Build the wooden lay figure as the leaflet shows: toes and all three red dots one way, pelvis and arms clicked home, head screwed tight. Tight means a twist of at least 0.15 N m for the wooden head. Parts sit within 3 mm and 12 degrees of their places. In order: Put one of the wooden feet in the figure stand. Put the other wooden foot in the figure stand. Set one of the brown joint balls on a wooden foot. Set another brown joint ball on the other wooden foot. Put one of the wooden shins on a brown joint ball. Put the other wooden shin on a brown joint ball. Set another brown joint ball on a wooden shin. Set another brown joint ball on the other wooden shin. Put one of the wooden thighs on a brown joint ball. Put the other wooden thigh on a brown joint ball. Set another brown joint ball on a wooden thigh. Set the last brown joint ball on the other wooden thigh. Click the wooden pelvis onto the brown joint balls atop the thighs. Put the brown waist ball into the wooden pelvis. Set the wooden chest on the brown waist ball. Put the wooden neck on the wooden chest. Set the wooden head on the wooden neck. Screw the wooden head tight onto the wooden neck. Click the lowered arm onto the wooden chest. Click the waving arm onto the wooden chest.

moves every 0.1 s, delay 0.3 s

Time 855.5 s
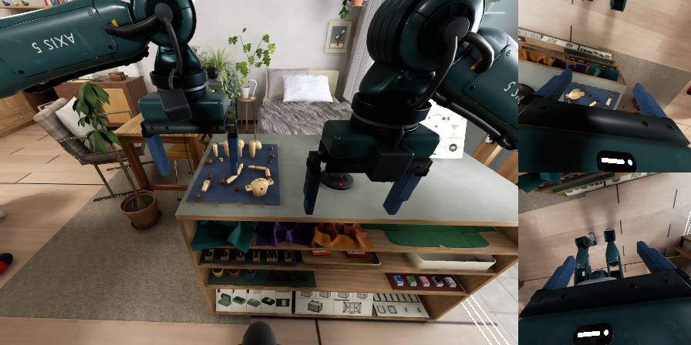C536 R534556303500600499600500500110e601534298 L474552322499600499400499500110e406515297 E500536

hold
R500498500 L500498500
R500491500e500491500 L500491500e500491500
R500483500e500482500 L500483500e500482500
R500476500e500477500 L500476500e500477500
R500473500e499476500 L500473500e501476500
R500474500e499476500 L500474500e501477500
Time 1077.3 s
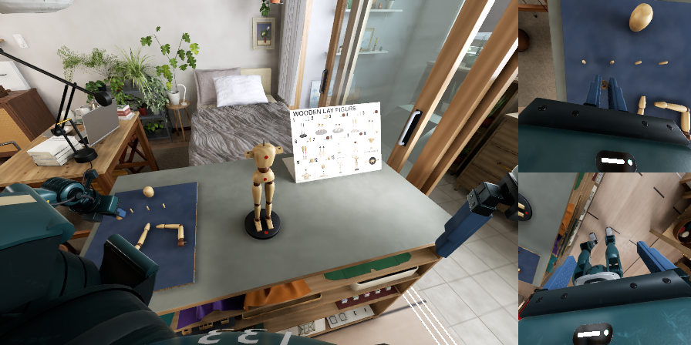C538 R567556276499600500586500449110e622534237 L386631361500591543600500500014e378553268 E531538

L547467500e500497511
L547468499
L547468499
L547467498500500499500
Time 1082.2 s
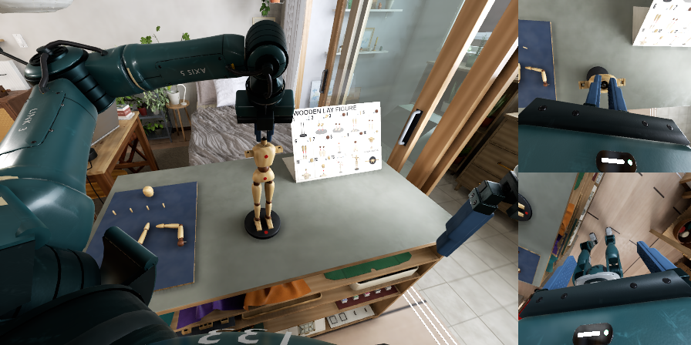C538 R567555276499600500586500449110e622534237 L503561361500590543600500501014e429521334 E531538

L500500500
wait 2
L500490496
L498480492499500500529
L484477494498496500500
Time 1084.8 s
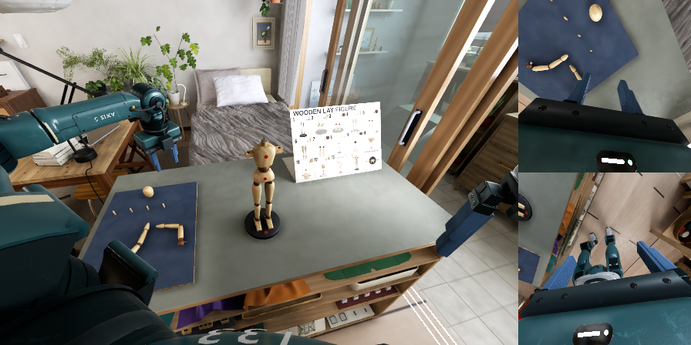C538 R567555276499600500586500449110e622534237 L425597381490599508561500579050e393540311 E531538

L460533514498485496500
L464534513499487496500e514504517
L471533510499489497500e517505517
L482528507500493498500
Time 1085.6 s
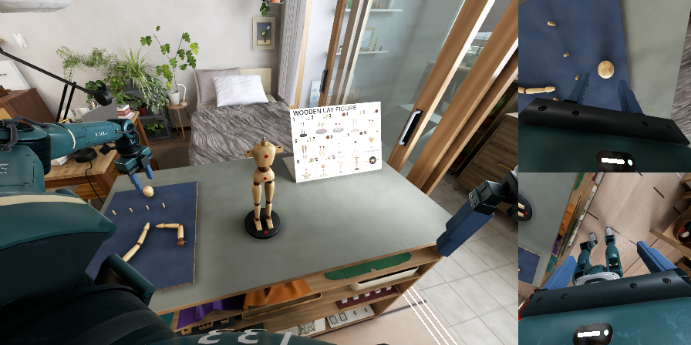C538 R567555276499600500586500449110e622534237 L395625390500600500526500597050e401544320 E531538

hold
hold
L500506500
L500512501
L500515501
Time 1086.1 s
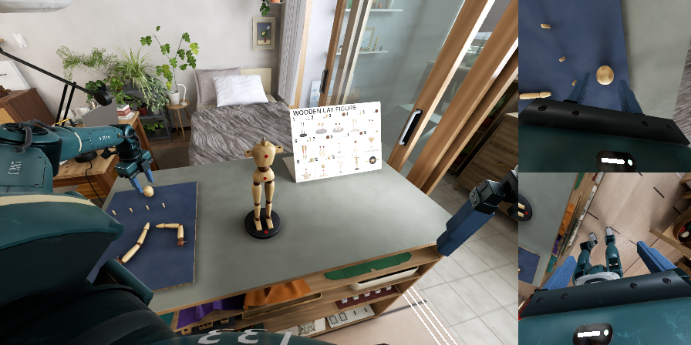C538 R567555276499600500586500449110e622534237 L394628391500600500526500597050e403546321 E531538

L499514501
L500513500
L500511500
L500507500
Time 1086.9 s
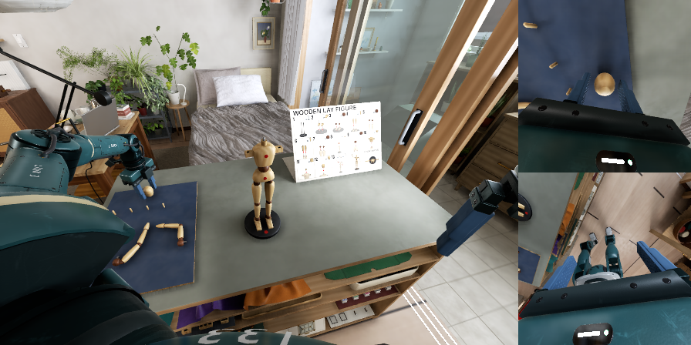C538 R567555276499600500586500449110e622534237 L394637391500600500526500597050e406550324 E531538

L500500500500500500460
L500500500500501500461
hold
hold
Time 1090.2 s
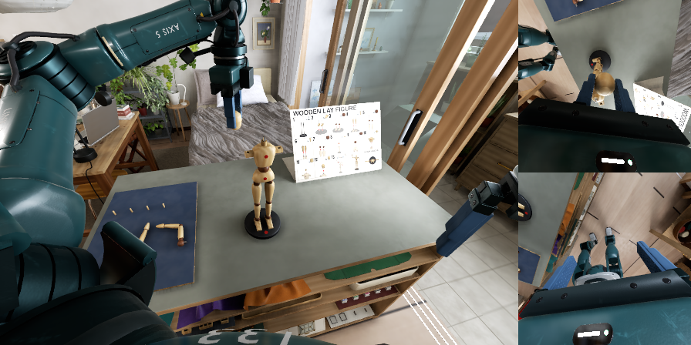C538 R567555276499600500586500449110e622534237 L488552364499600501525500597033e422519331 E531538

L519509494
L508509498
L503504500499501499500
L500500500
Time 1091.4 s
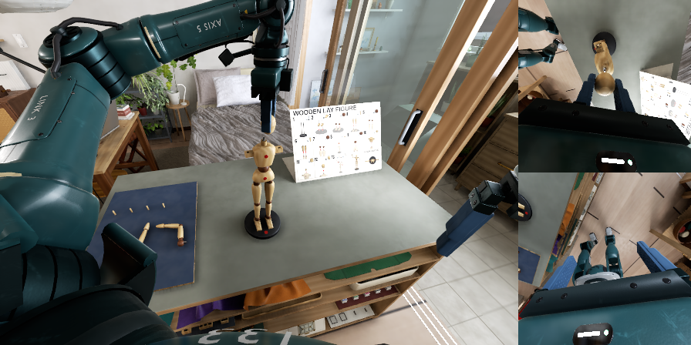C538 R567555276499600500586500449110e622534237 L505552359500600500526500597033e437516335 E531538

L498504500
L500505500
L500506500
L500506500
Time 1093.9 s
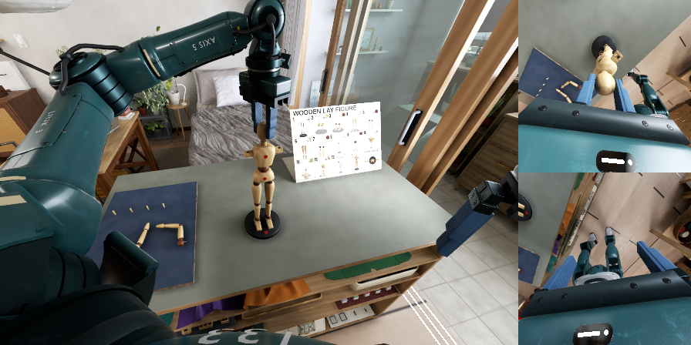C538 R567555276499600500586500449110e622534237 L503557359501600500557499418033e434524337 E531538

L500502501501553501500
L500502501501553501500e500496499
L500502501501554501500
L500502502500554500500e499497499
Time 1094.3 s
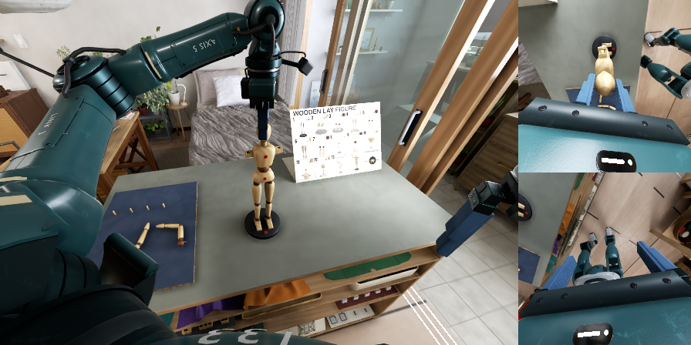C538 R567555276499600500586500449110e622534237 L503557359501600500482500402033e434525337 E531538

L500503502500554500500
L500503501501554500500
L500503500501554500500
L501503501500553500500e499498499
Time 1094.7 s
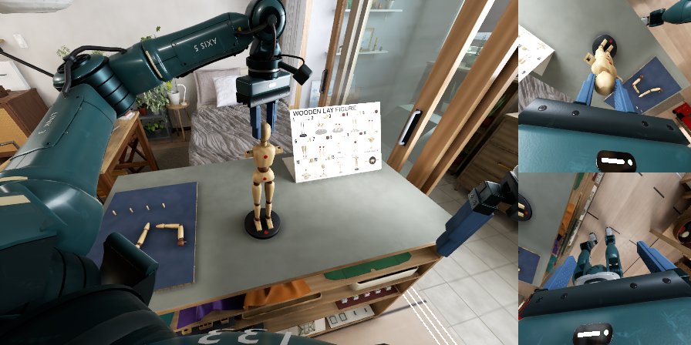C538 R567555276499600500586500449110e622534237 L503557359500600499418500443033e435524337 E531538

L501503501500553500500
L501503500500554500500e499498499
L500503500500554500500
L500503500500551500500
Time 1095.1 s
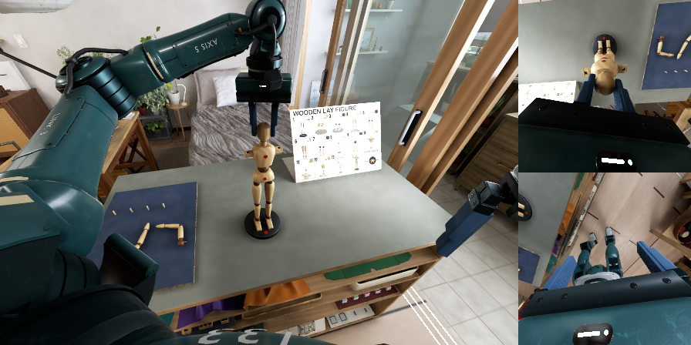C538 R567555276499600500586500449110e622534237 L503557359500600500400500508033e435524337 E531538

L500503500500533500500
hold
hold
hold
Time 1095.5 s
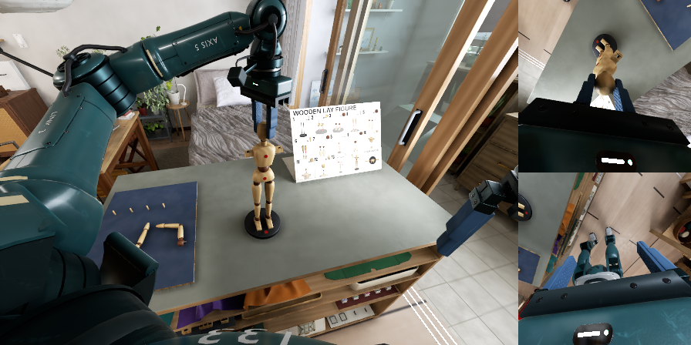C538 R567555276499600500586500449110e622534237 L503557359500600500442500581033e435524337 E531538

L500500500500500500500
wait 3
L500500500500500500514
L500500501500500500509
hold
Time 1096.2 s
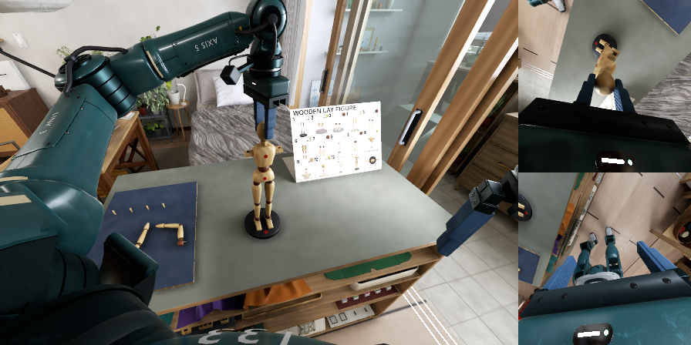C538 R567555276499600500586500449110e622534237 L503557359500600500451500587033e435524337 E531538

L500500500
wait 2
L499500499500491500500
L499500499500471500500
L500500500500453500500
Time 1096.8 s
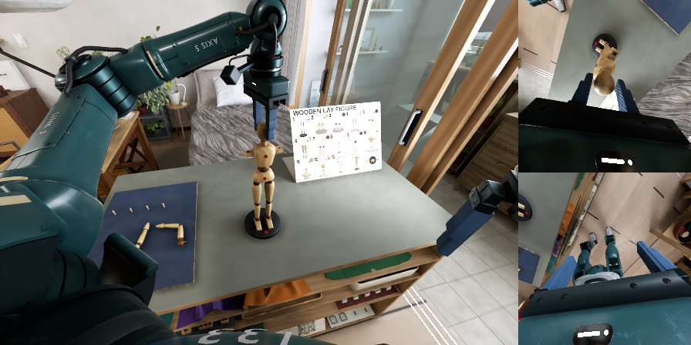C538 R567555276499600500586500449110e622534237 L503557359500600500451500587042e435524337 E531538

L501500500499446500500
L500500500499445499500e500495499
L500500500500445499500
L500500500500445500500
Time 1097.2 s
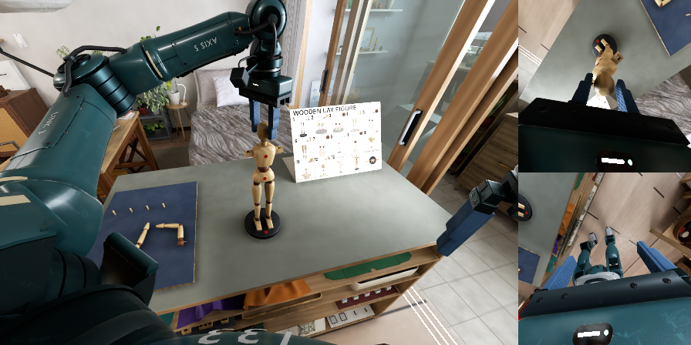C538 R567555276499600500586500449110e622534237 L503557359500600500422500563042e435524337 E531538

L500500500500445500500
L500500500500445500500e498494498
L500500500500444499500
L500500500500445499500
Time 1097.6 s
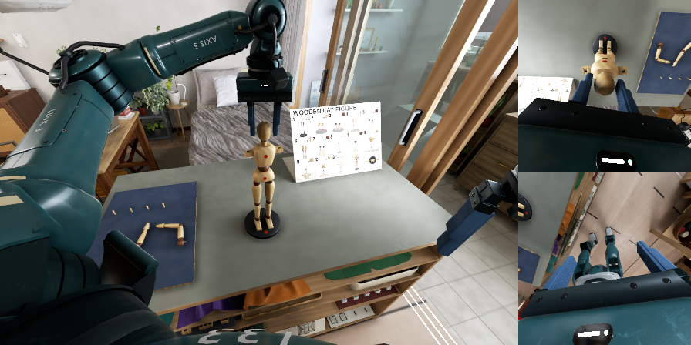C538 R567555276499600500586500449110e622534237 L503557359500600500401500487042e435523336 E531538

L500500500499445499500
L500500500499445500500e499494498
L500500500500445500500
L500499500500445500500
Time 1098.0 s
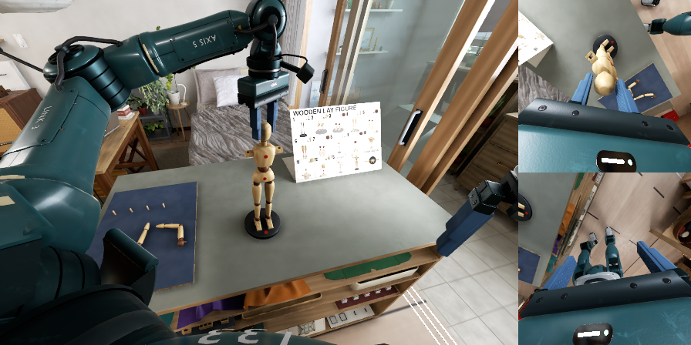C538 R567555276499600500586500449110e622534237 L503557359500600500441500419042e434521336 E531538

L500500500500445499500
L500500500500444499500
L500500500499445500500e499493497
L500500500499445500500
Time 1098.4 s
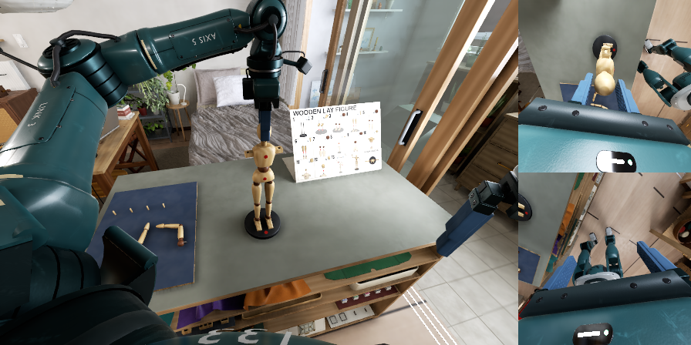C538 R567555276499600500586500449110e622534237 L503557359500600500517500401042e434519335 E531538

L500500500500445500500
L500500500500445500500
L500500500500445500500
L500500500500444500500e499493497
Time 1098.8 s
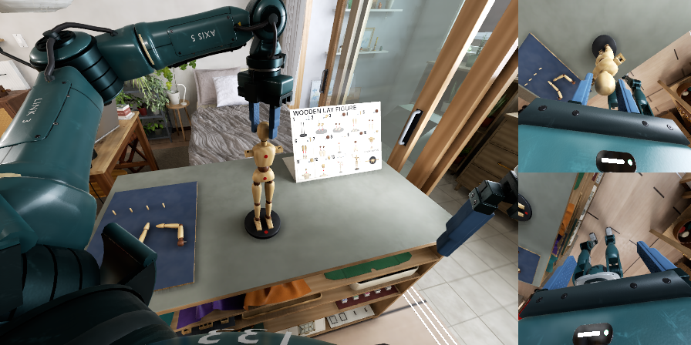C538 R567555276499600500586500449110e622534237 L503557359500600500583500444042e434517334 E531538

L500500500500445500500
L500500500500445499496
L500500500499445499500
L500500500499453500500
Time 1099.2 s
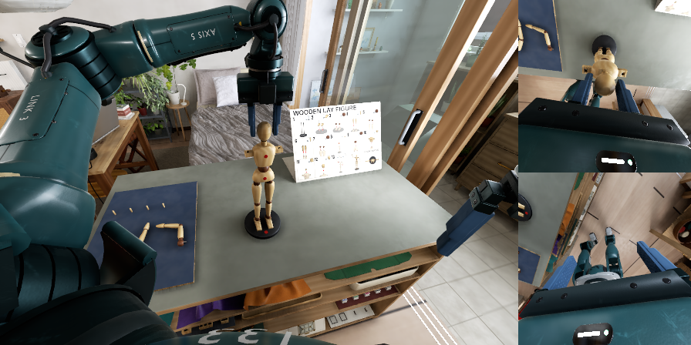C538 R567555276499600500586500449110e622534237 L503557359500600500598500522042e434515334 E531538

L500500500500474500500
L500500500500492500500
hold
L500500500500500500462
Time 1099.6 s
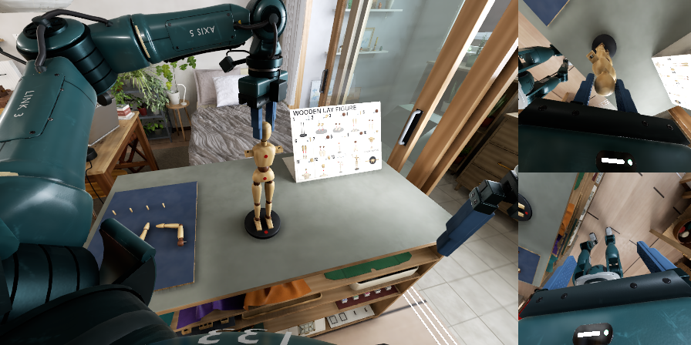C538 R567555276499600500586500449110e622534237 L503557359500600500555500584038e434513333 E531538

hold
hold
hold
hold
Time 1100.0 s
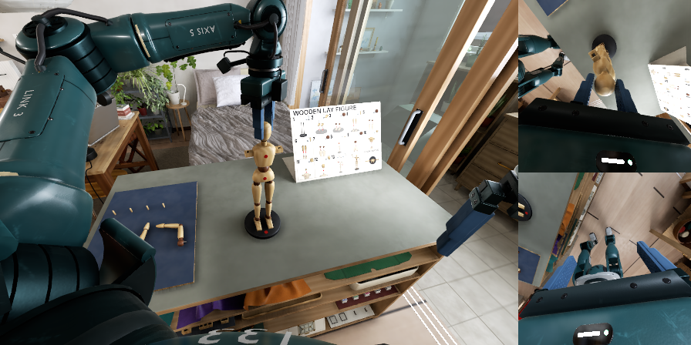C538 R567555276499600500586500449110e622534237 L503557359500600500549500587036e433513333 E531538

hold
L500500500500523500500e500499500
L500500500500545500500
L500500500501554500500
L500500500501555500500
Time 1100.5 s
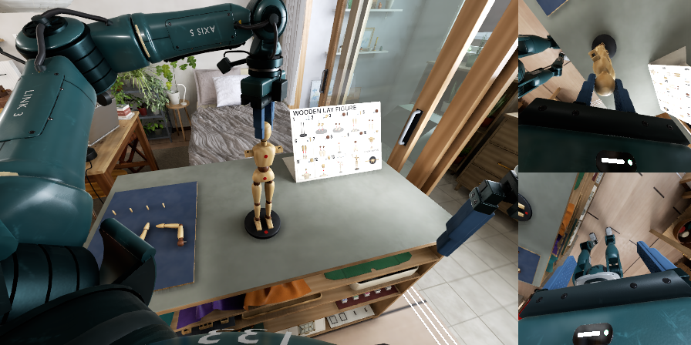C538 R567555276499600500586500449110e622534237 L503557359500600500552500586033e433513333 E531538

L500501500501555500500
L500501500500555500500
L500501500500555500500e500503501
L500501500500554500500
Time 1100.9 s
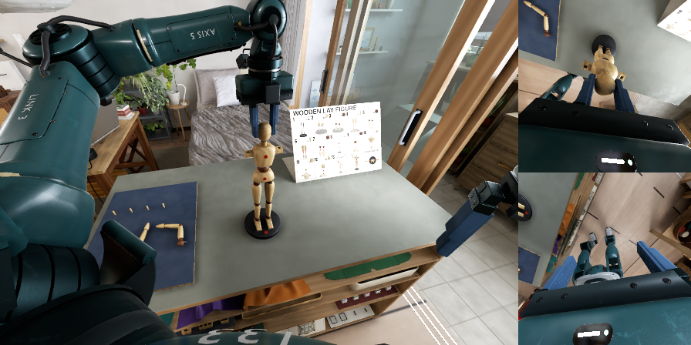C538 R567555276499600500586500449110e622534237 L503557359500600500597500524033e433515334 E531538

L500501500501555501500
L500501500501555500500
L499501500501555500500
L499501500501555501500e500504501
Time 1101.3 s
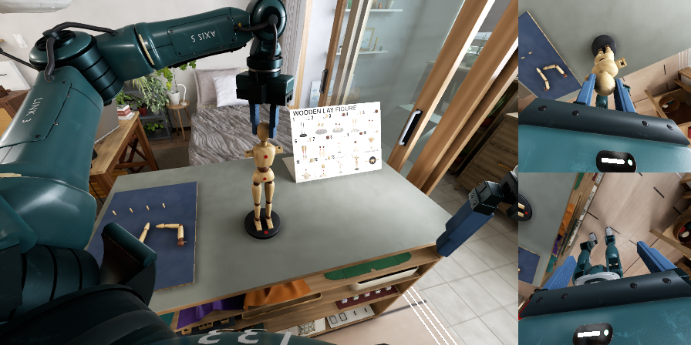C538 R567555276499600500586500449110e622534237 L503557359500600500585500447033e434517334 E531538

L499501500501555501500
L499502500501555501500
L499502500501555501500
L499502500501555501500e501502501
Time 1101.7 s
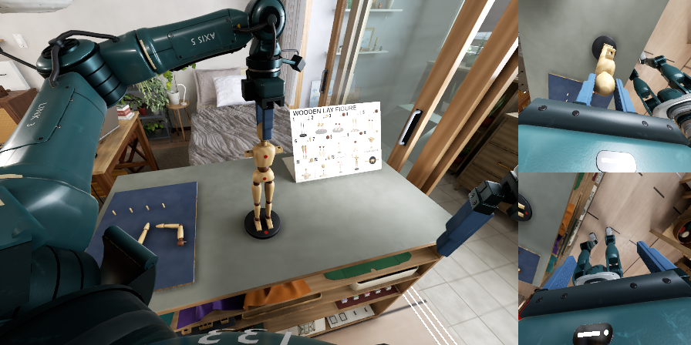C538 R567555276499600500586500449110e622534237 L503557359501600500520500402033e433519335 E531538

L500502500501555500500
L500502500500555500500
L499502501500555500500
L499502500501555500500
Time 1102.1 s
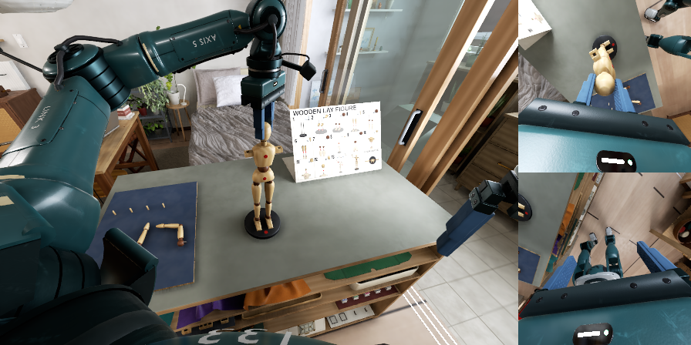C538 R567555276499600500586500449110e622534237 L503557359500600500444500417033e434521336 E531538

L500502500501555500500e499502500
L500502501500555501500
L500502501500555501500
L500503500501555500500
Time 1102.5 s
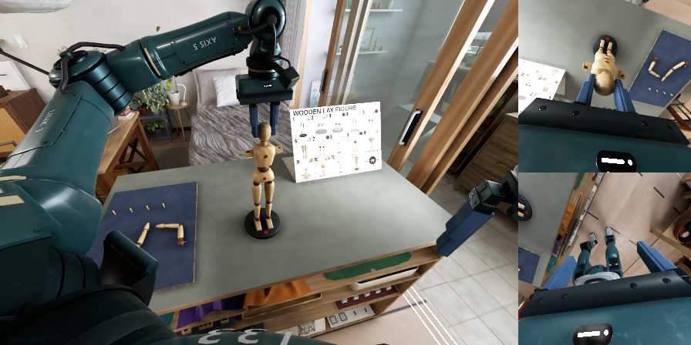C538 R567555276499600500586500449110e622534237 L503557359500600500401500483033e434523336 E531538

L500503500501555500500
L500503501500551501500e501503501
L500503501500533501500
hold
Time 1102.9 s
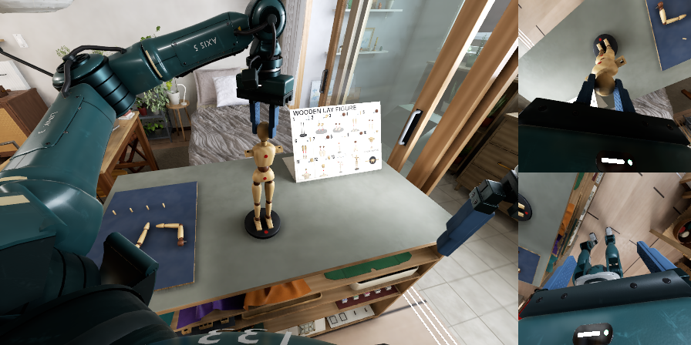C538 R567555276499600500586500449110e622534237 L503557359501600500420500559033e435524337 E531538

hold
hold
L500500501500500500500
hold
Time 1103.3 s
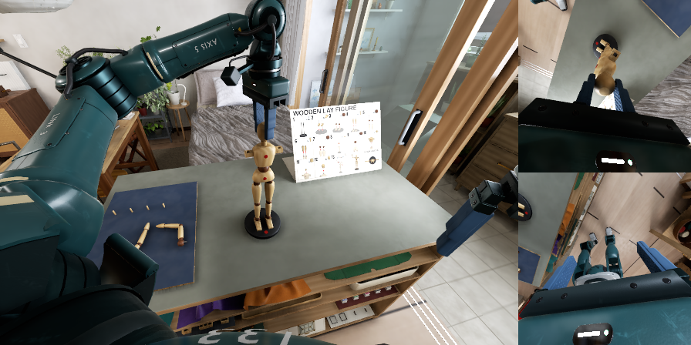C538 R567555276499600500586500449110e622534237 L503557359500600499449501586033e435525337 E531538

hold
hold
L500500500500500500514
L500500500500500500509
hold
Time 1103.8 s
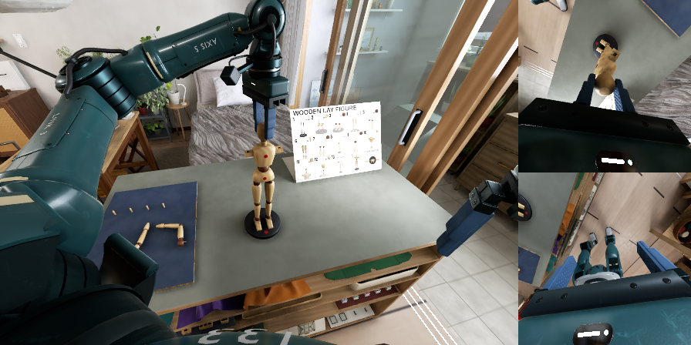C538 R567555276499600500586500449110e622534237 L503557359501600499449501586033e435525337 E531538

hold
L500500500500499500500
L500501500501484501500
L500502500501462501500
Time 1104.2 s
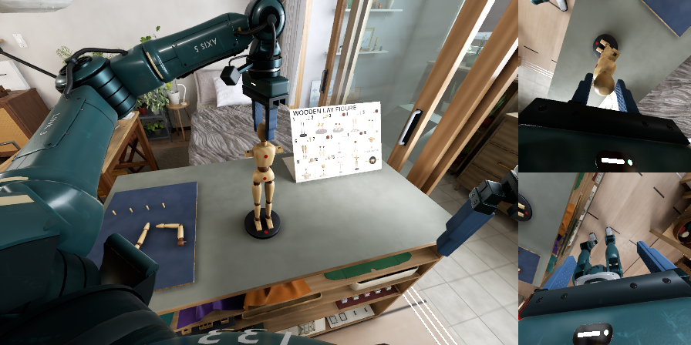C538 R567555276499600500586500449110e622534237 L503557359501600499449501586042e435525337 E531538

L500502499500449500500
L500501500499445499500
L500500500499445499500e500495499
L500499500500445500500
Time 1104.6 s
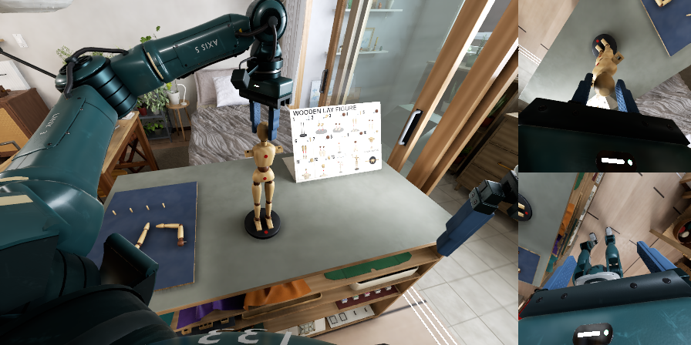C538 R567555276499600500586500449110e622534237 L503558359500600500422499563042e435525337 E531538

L500499500500445500500
L500500500500446500500
L500500500499445500500e499494498
L500500500500445499500
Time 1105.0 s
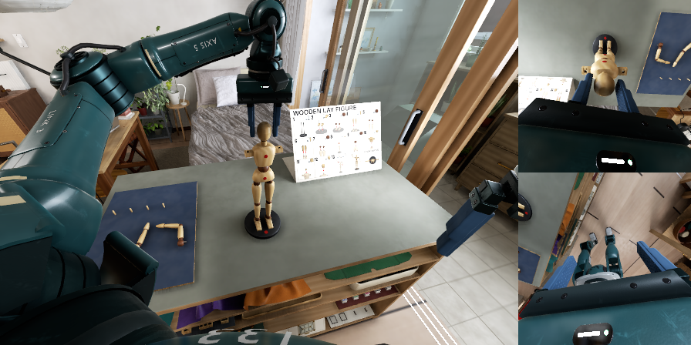C538 R567555276499600500586500449110e622534237 L503557359500600500401500487042e434523336 E531538

L500499500500445499500
L500500500500445500500
L500500500499445500500
L501500500500445500500e499494498
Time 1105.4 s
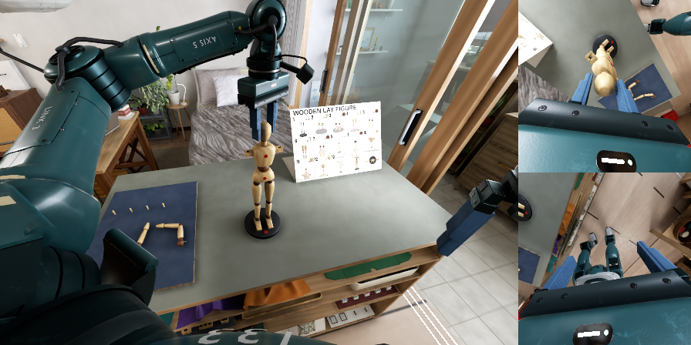C538 R567555276499600500586500449110e622534237 L503557359500600500441500420042e434521336 E531538

L500499500500445499500
L500499500500445500500
L500500500500445500500
L500500500500445500500e499494498
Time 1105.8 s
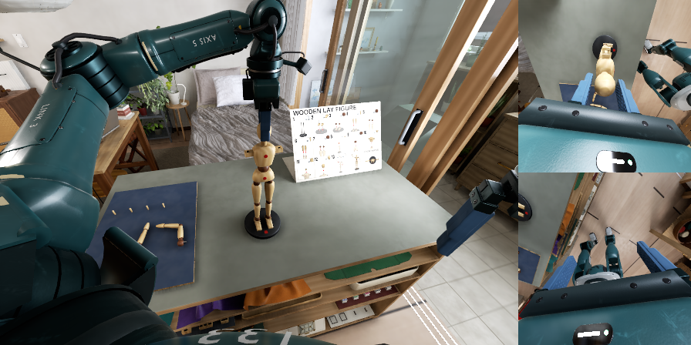C538 R567555276499600500586500449110e622534237 L503557359500600500517500401042e434520335 E531538

L500500500500445499500
L500499500500445499500
L500500500499445500500
L500500500499445500500e500492497
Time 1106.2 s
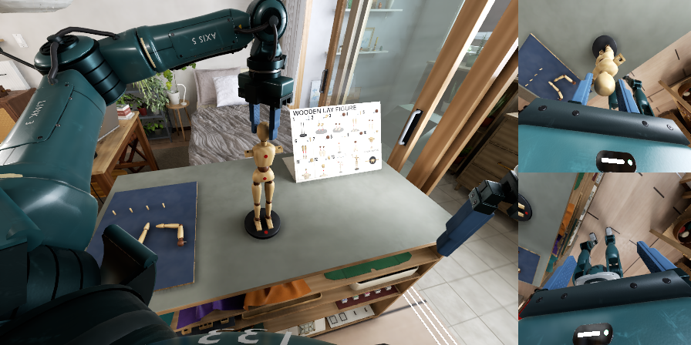C538 R567555276499600500586500449110e622534237 L503557359500600500583500444042e434518335 E531538

L500500500500445500500
L500499499500445500496
L500500500500445500500
L500500501500446499500
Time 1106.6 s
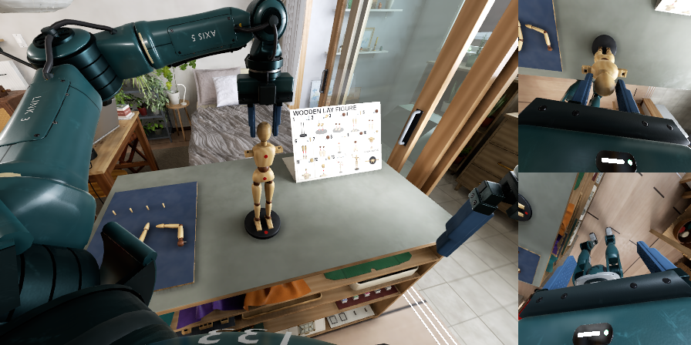C538 R567555276499600499586500449110e622534237 L503557359500600500598500521042e434516334 E531538

L500500500500461499500
L500500500500482500500
L500500500
L500500500500500500462
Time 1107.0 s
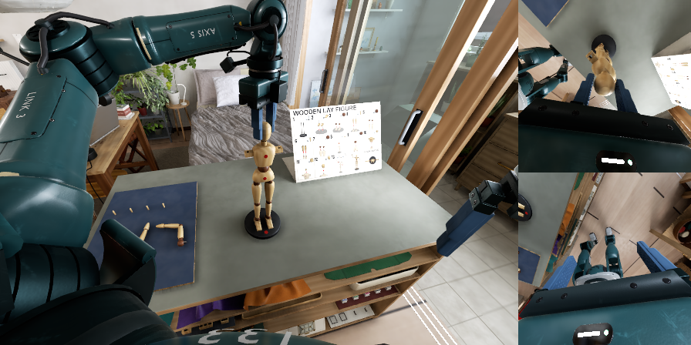C538 R567555276499600500586500449110e622534237 L503557359500600500555500584038e433514333 E531538

hold
hold
hold
hold
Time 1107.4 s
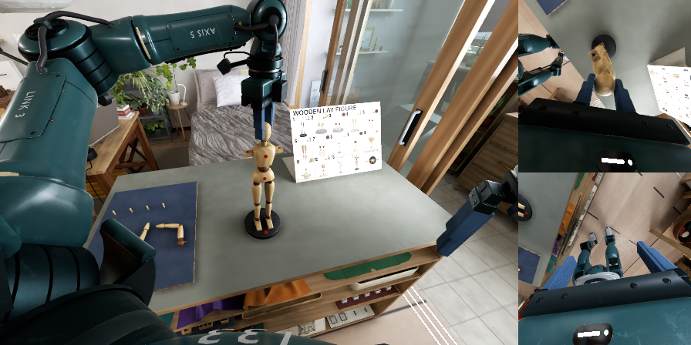C538 R567555276499600500586500449110e622534237 L503557359500600501548500588034e433514333 E531538

hold
L500500500500523500500
L500500500500545500500e500502501
L500500500500554501500
L500500500500554501500
L500500500500555501500
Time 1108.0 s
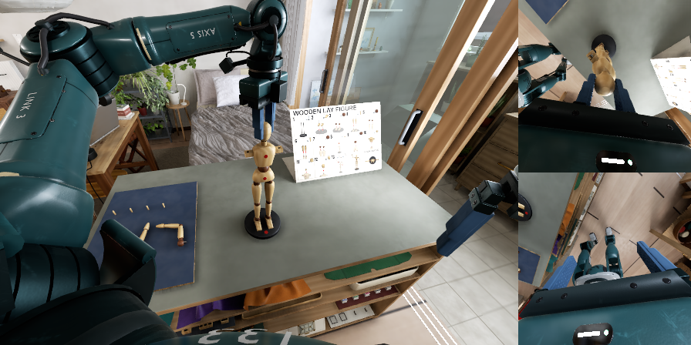C538 R567555276499600500586500449110e622534237 L503557359500600500566500575033e433514333 E531538

L500500500500555500500
L500500500500555501500
L500500500501555501500e499502500
L500501500501556500500
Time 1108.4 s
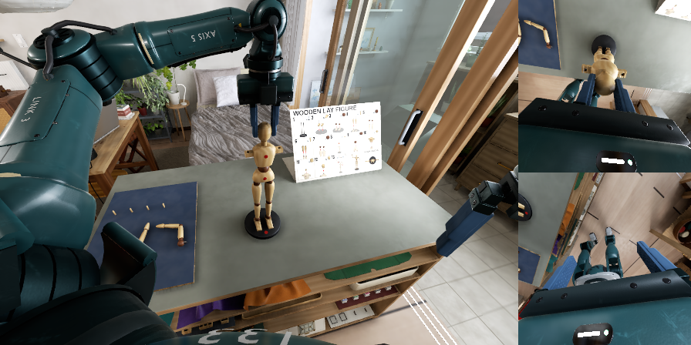C538 R567555276499600500586500449110e622534237 L503557359500600500600500505033e434516334 E531538

L500501500501555501500
L500501500500555501500
L500501500500555501500
L500501500501555501500
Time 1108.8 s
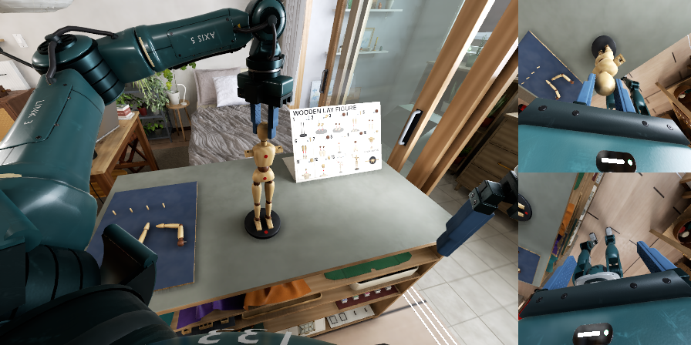C538 R567555276499600500586500449110e622534237 L503557359501600500573500431033e433518335 E531538

L500501500501555500500e501502501
L500501500501556500500
L500501500501555500500
L500501500501555500500
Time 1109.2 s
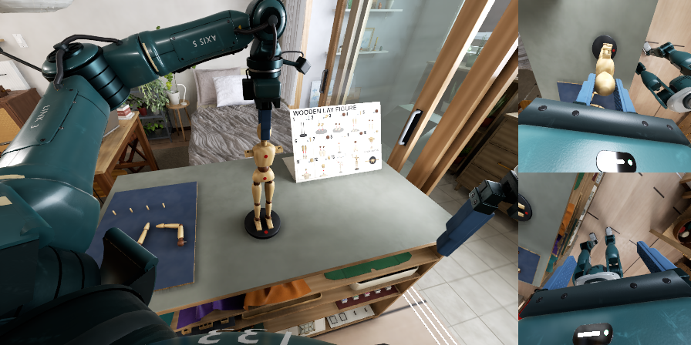C538 R567555276499600500586500449110e622534237 L503557359500600500501500400033e434520336 E531538

L500501500501555500500
L500502500501555500500e499501500
L500502500501555500500
L500502500500556500500
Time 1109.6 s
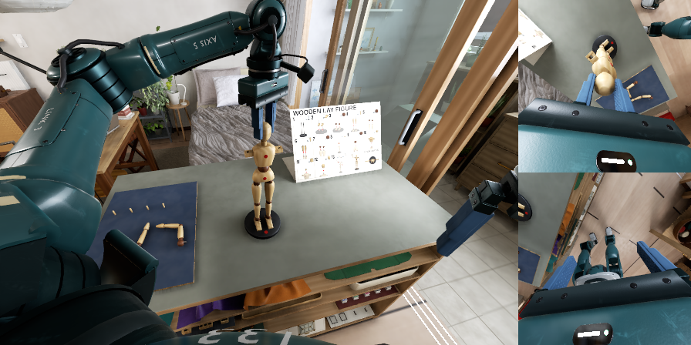C538 R567555276499600500586500449110e622534237 L503557359500600499428500430033e434522336 E531538

L500502500500555500500
L500502500500555500500
L500502500500556500500
L500502500500556500500
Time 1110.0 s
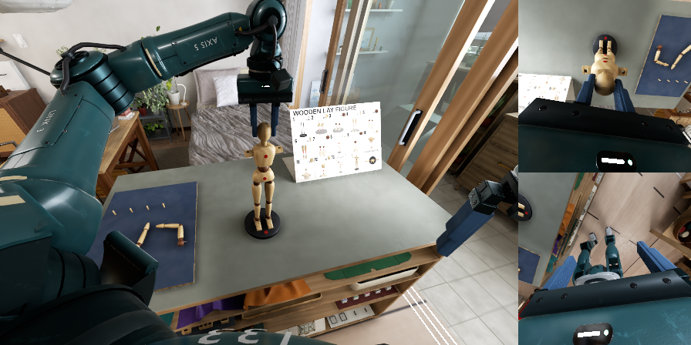C538 R567555276499600500586500449110e622534237 L503557359500600500400500503033e435523337 E531538

L500502500501551500500e499501500
L500502500501532500500
L499502500500512500500
L499502500500502501500
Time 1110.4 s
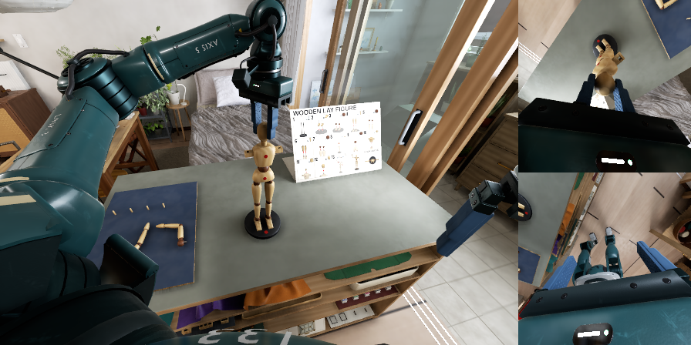C538 R567555276499600500586500449110e622534237 L503557359500600500433500575033e435525337 E531538

hold
L500500500500500500500
hold
hold
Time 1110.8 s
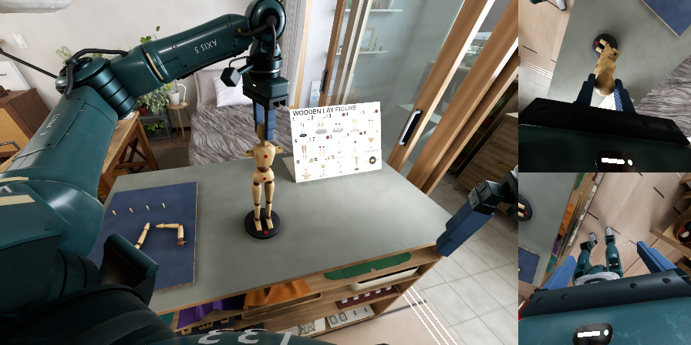C538 R567555276499600500586500449110e622534237 L503557359500600500449500586033e435525337 E531538

hold
L500500500500500500515
L500500500500500500509
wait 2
L500500500500498500500
